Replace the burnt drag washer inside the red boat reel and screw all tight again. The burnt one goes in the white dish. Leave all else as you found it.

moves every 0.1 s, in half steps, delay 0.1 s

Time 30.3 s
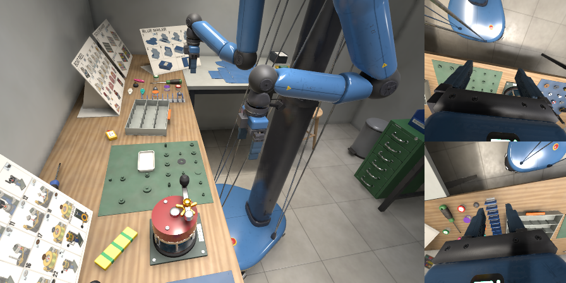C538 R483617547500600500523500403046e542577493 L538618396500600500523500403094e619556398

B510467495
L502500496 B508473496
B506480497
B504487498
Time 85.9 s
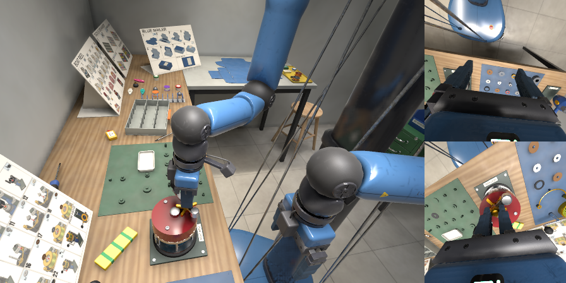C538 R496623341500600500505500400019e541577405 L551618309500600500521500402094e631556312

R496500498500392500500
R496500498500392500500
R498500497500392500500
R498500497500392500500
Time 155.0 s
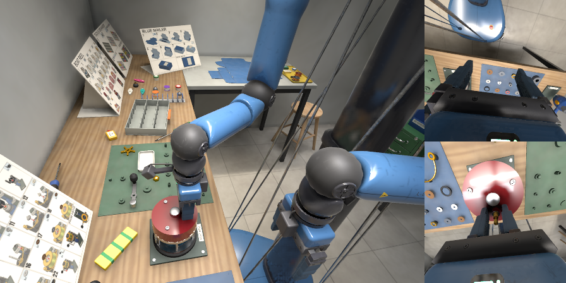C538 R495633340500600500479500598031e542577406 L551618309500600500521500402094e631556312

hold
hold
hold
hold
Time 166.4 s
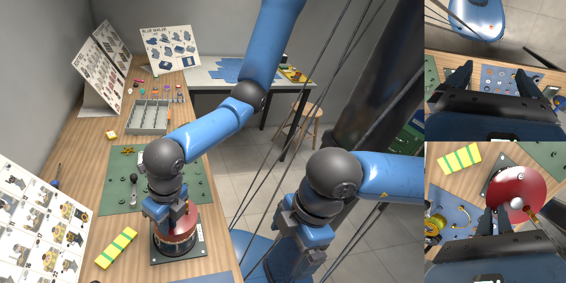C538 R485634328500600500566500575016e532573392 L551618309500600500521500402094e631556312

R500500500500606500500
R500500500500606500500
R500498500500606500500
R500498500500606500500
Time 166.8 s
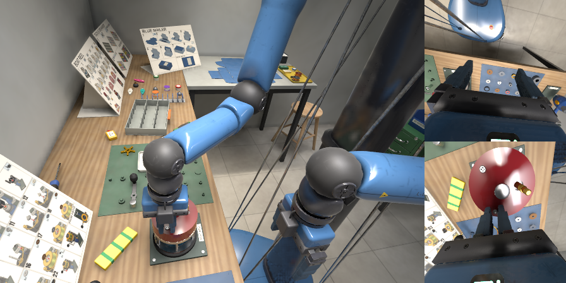C538 R484634328500600500600500504016e532573392 L551618309500600500521500402094e631556312

R500500500500604500500
R500500500500604500500
R500500500500606500500
R500500500500606500500
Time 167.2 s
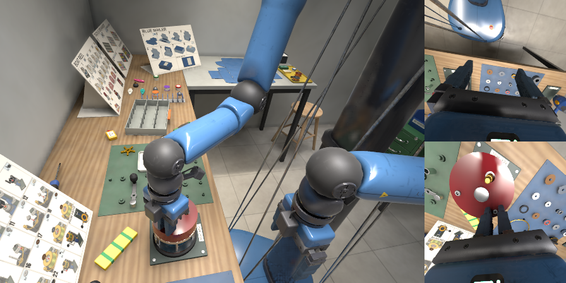C538 R484634328500600500572500431016e532573392 L551618309500600500521500402094e631556312

R500500500500606500500
R500498500500606500500
R500500500500606500500
R500500500500606500500
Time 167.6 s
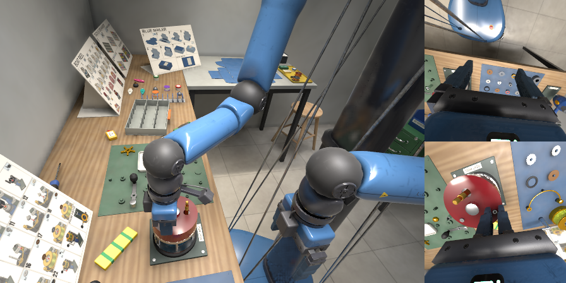C538 R484634328500600500500500400016e532573392 L551618309500600500521500402094e631556312

R501500502500606500500
R500500500500606500500
R500500500500606500500
R500498500498606501500
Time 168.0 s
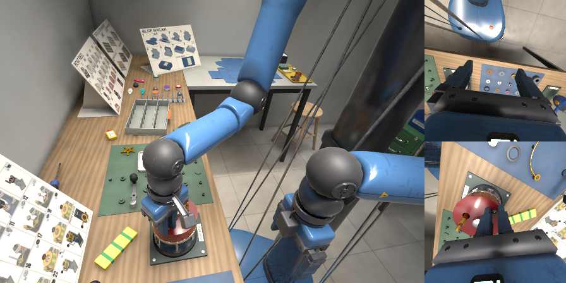C538 R484634328500600500427501431016e532573392 L551618309500600500521500402094e631556312

R500498500498606501500
R500500500500606500500
R500500500500606500500
R500500500500590500500
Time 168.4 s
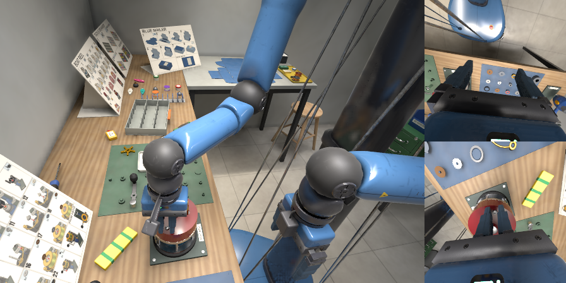C538 R484634328500600500400500505016e532573392 L551618309500600500521500402094e631556312

R500500500500560500500
R500500500500534500500
R501500502500514500500
hold
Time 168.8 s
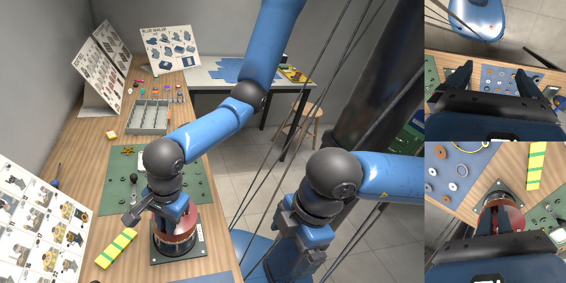C538 R484634328500600500411500545016e532573392 L551618309500600500521500402094e631556312

hold
R500498500500500500484
hold
hold
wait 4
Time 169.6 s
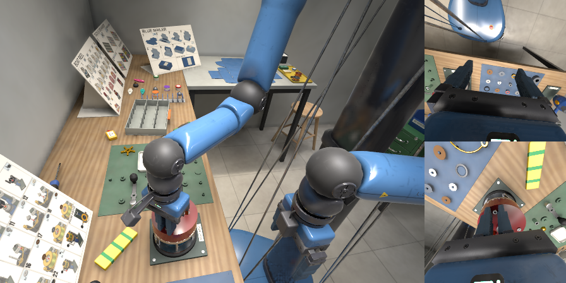C538 R485634328500600500411500545014e532573392 L551618309500600500521500402094e631556312

hold
R500500500
hold
R500500500500490500500
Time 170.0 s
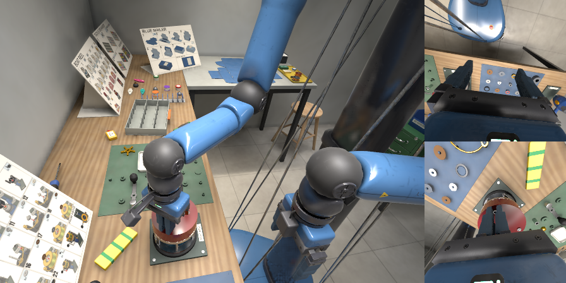C538 R485634328500600500411500545009e532573392 L551618309500600500521500402094e631556312

R500500500500476500500
R500500500500452500500
R500500500500420500500
R500500500500400500500
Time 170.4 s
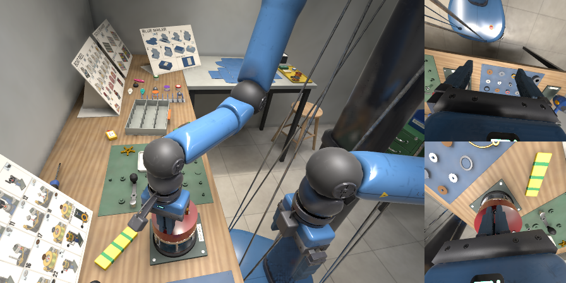C538 R485634328500600500402500518009e532573392 L551618309500600500521500402094e631556312

R500500500500396500500
R500500500500394500500
R499500498500394500500
R499500498500394500500
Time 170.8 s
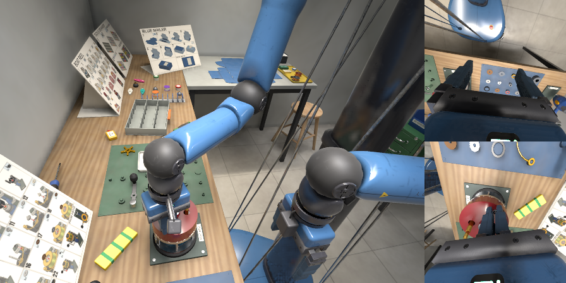C538 R485634328500600500425500434009e532573392 L551618309500600500521500402094e631556312

R499500498500394500500
R499500498500394500500
R499500498500394500500
R499500498500394500500
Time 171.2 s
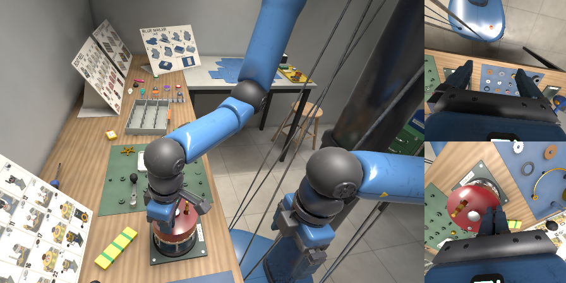C538 R485634328500600500496500400009e532573392 L551618309500600500521500402094e631556312

R499500498500394500500
R499500498500394500500
R499500498500396500500
R499500498500396500500
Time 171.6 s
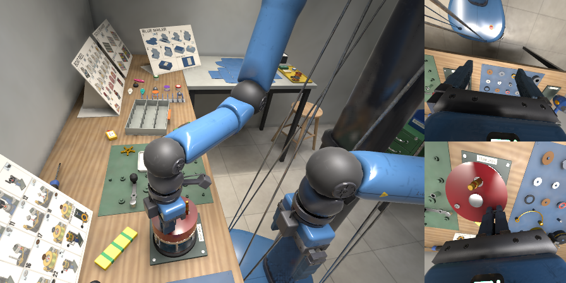C538 R485634328500600500569500428009e532573393 L551618309500600500521500402094e631556312

R499500498500394500500
R499500498500394500500
R499500498500394500500
R500500497500394500500
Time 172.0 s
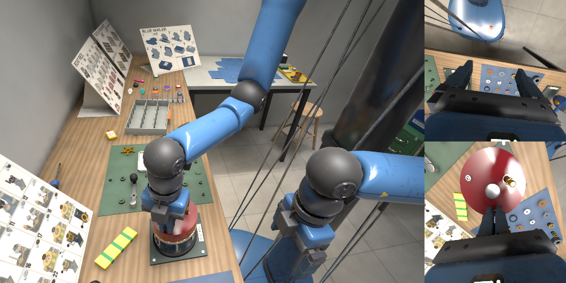C538 R485634328500600500599500490009e532573392 L551618309500600500521500402094e631556312

R500500497500394500500
R500500497500394500500
R500500497500394500500
R500500497500394500500
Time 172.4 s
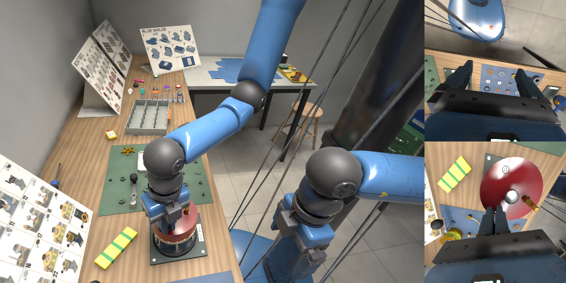C538 R485634328500600500576500565009e532573392 L551618309500600500521500402094e631556312

R500500497499394498500
R500500497499394498500
R500500497500394500500
R500500497500394500500
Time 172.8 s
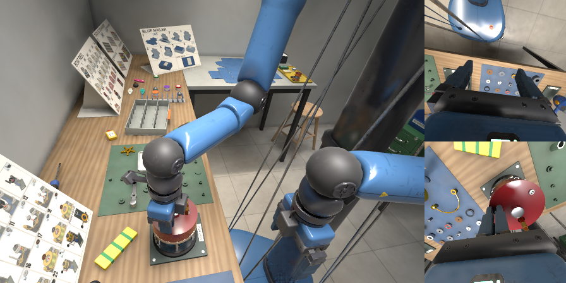C538 R485634328500600500506500600009e532573392 L551618309500600500521500402094e631556312

R502500499500394500500
R500500500499410498500
R500500500499438498500
R500500500500466500500
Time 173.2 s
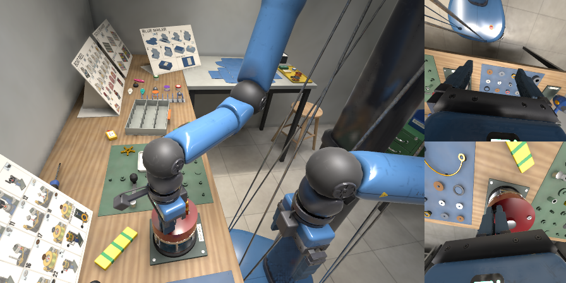C538 R485634328500600500436500577009e532573392 L551618309500600500521500402094e631556312

R500500500498486501500
hold
R500500500500500500500
hold
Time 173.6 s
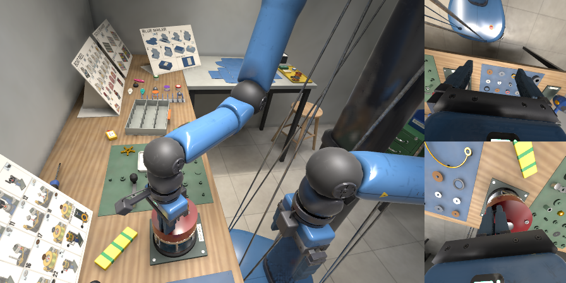C538 R485634328500600500431500572009e532573393 L551618309500600500521500402094e631556312

R500500500500500500514
R500500500500500500507
hold
hold
hold
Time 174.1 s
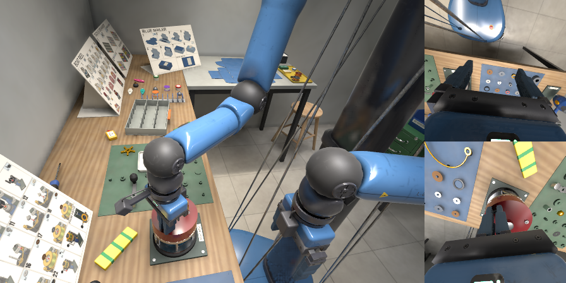C538 R485634328500600500431500572016e532573393 L551618309500600500521500402094e631556312

hold
hold
hold
R500500500500508500500
R500500500500524500500
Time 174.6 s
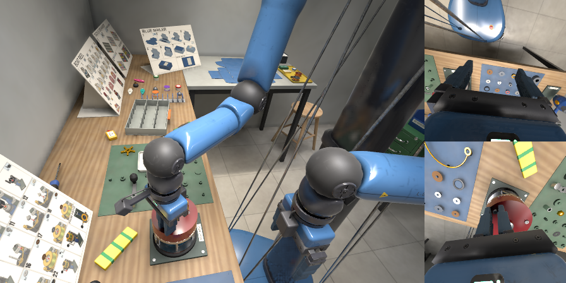C538 R485634328500600500431500573016e532573393 L551618309500600500521500402094e631556312

R500500500500550500500
R500500500500580500500
R500498500500598500500
R500498500500604500500
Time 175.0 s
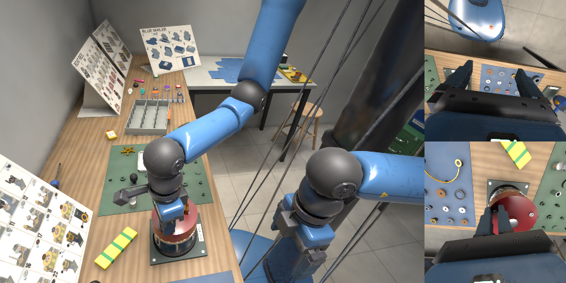C538 R485634328500600500462500593016e532573393 L551618309500600500521500402094e631556312

R500500500500606500500
R500500500500606500500
R500500500500606500500
R500500500500606500500
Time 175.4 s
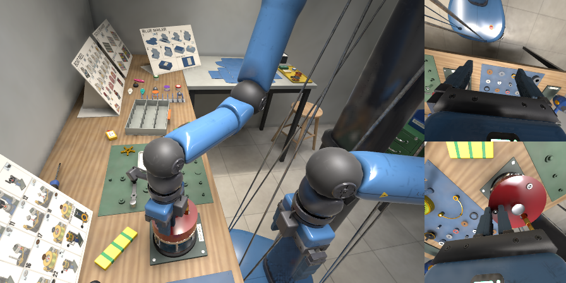C538 R485634328500600500540500591016e532573393 L551618309500600500521500402094e631556312

R500500500500606500500
R500500500500606500500
R502500499500606500500
R502498499500606500500
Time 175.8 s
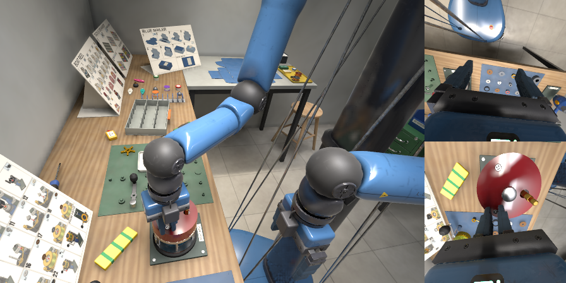C538 R484634328500600500597500524016e532573392 L551618309500600500521500402094e631556312

R500498500500604500500
R498500501500606500500
R500500500500606500500
R500500500500606500500
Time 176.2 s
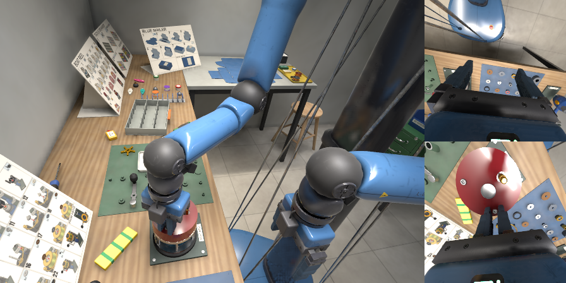C538 R485634328500600500584500447016e532573392 L551618309500600500521500402094e631556312

R500500500500606500500
R500500500500606500500
R500498500500606500500
R501498502500606500500
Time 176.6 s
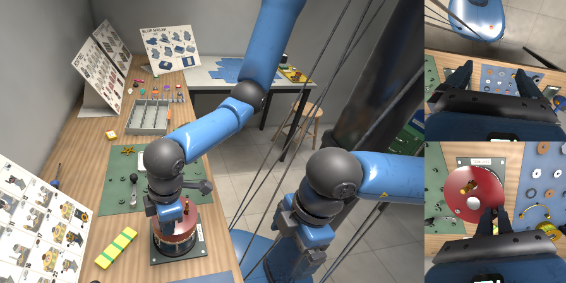C538 R485634328500600500529500404016e532573392 L551618309500600500521500402094e631556312

R500500500498604501500
R500500500498604501500
R500500500500606500500
R500500500500606500500
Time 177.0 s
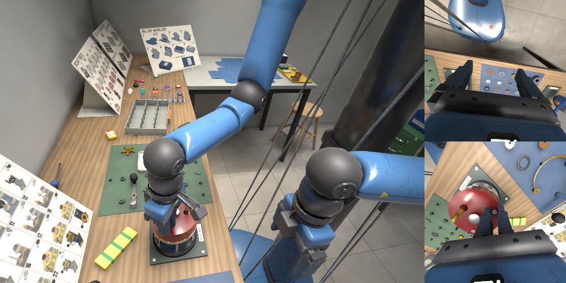C538 R485634328500600500443500418016e532573392 L551618309500600500521500402094e631556312

R500500500500606500500
R500500500500606500500
R500500500500606500500
R500500500498606501500
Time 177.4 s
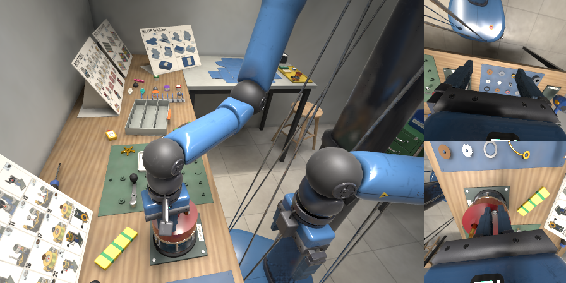C538 R485634328500600500401500485016e531573392 L551618309500600500521500402094e631556312

R501498502498590501500
R501498502500562500500
R500500500500534500500
R499500498500514500500
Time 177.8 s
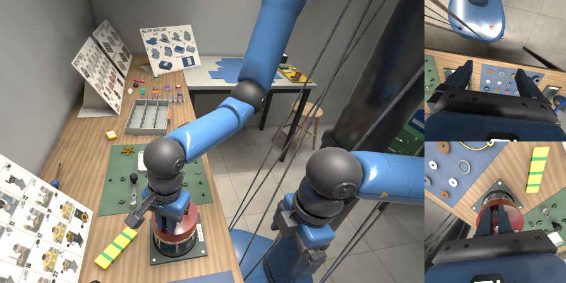C538 R485634328500600500408500539016e532573393 L551618309500600500521500402094e631556312

R500500500
hold
R500500500500498500484
hold
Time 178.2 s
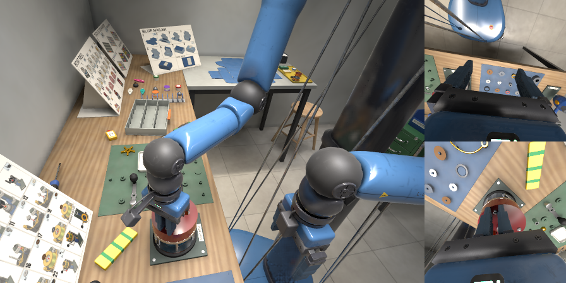C538 R485634328500600500411500545016e532573392 L551618309500600500521500402094e631556312

hold
hold
hold
hold
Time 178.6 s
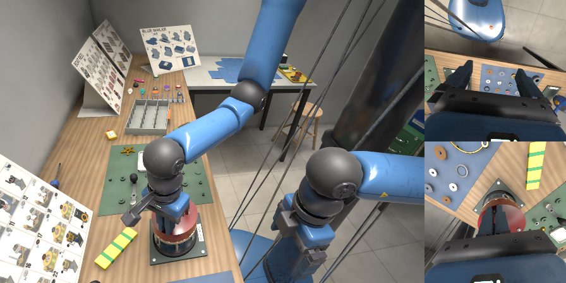C538 R484634328500600500410500544010e532573392 L551618309500600500521500402094e631556312

R500500500500492500500
R500500500500478500500
R500500500500452500500
R500500500500420500500
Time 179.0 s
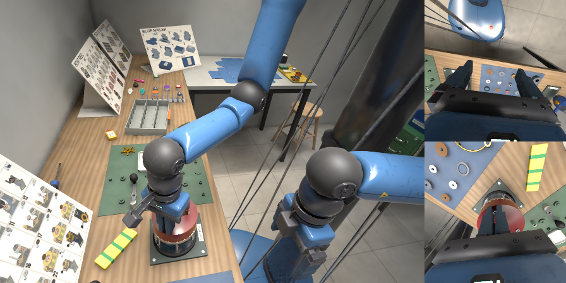C538 R485634328500600500407500537009e532573392 L551618309500600500521500402094e631556312

R500500500500400500500
R500500500500394500500
R498500501500394500500
R498500501500394500500
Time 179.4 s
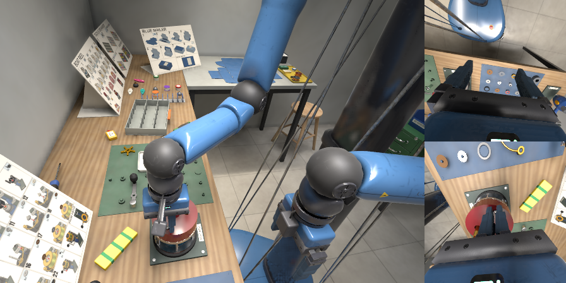C538 R485634328500600500409500459009e532573392 L551618309500600500521500402094e631556312

R498500501500396500500
R498500501500394500500
R497500500500394500500
R497500500500394500500
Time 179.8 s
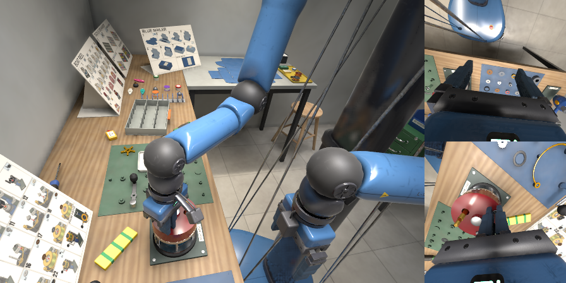C538 R485634328500600500457500410009e532573392 L551618309500600500521500402094e631556312

R497500500500394500500
R497500500500396500500
R496500498500394500500
R498500497500394500500
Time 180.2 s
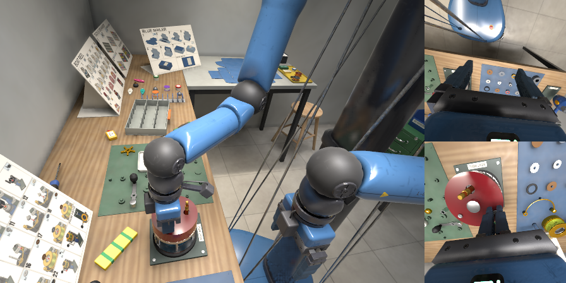C538 R485634328500600500535500406009e532573392 L551618309500600500521500402094e631556312

R498500497498394501500
R498500497498394501500
R498500497500394500500
R498500497500394500500
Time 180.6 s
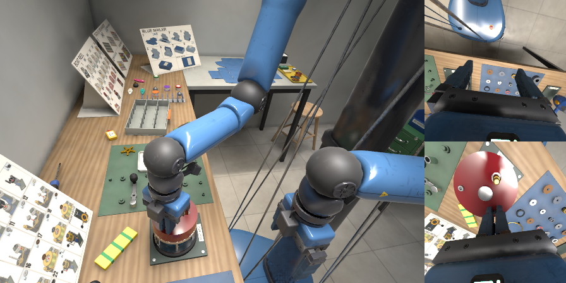C538 R485634328500600500592500461009e532573393 L551618309500600500521500402094e631556312

R499500496498394501500
R499500496497394500500
R500500497499394498500
R500500497500394500500
